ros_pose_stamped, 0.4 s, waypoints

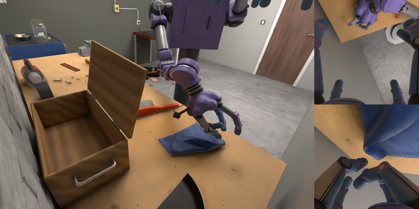R 767 -41 70, 42 51 -75, -76 65 1, 36, tips 0 -10 179, -23 0 138, 0 46 179, -68 0 179. L 685 -7 500, 0 0 -100, -44 -90 0, 195, tips 0 110 179, 110 0 179, 0 -110 179, -110 0 179. Camera 1196 -324 478, -84 7 -54, 5 100 5
right_pose: {position: {x: 0.7666, y: -0.0407, z: 0.0704}, orientation: {x: -0.392, y: 0.849, z: 0.154, w: 0.320}}
right_gripper: {position: 0.0358}
right_thumb: {thumb_x: 0.0000, thumb_y: -0.0099, thumb_z: 0.1787}
right_index: {index_x: -0.0225, index_y: 0.0001, index_z: 0.1375}
right_middle: {middle_x: 0.0000, middle_y: 0.0456, middle_z: 0.1793}
right_ring: {ring_x: -0.0678, ring_y: 0.0000, ring_z: 0.1790}
left_pose: {position: {x: 0.6850, y: -0.0069, z: 0.5003}, orientation: {x: -0.974, y: 0.225, z: 0.001, w: 0.001}}
left_gripper: {position: 0.1954}
left_thumb: {thumb_x: 0.0000, thumb_y: 0.1098, thumb_z: 0.1788}
left_index: {index_x: 0.1099, index_y: 0.0000, index_z: 0.1788}
left_middle: {middle_x: 0.0000, middle_y: -0.1099, middle_z: 0.1788}
left_ring: {ring_x: -0.1099, ring_y: 0.0000, ring_z: 0.1788}

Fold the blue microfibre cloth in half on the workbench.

right_pose: {position: {x: 0.7692, y: -0.0373, z: 0.0223}, orientation: {x: -0.385, y: 0.851, z: 0.170, w: 0.315}}
right_gripper: {position: 0.0356}
right_thumb: {thumb_x: 0.0000, thumb_y: -0.0097, thumb_z: 0.1786}
right_index: {index_x: -0.0228, index_y: 0.0001, index_z: 0.1373}
right_middle: {middle_x: 0.0000, middle_y: 0.0460, middle_z: 0.1795}
right_ring: {ring_x: -0.0674, ring_y: 0.0000, ring_z: 0.1789}
left_pose: {position: {x: 0.6850, y: -0.0069, z: 0.5003}, orientation: {x: -0.974, y: 0.225, z: 0.001, w: 0.000}}
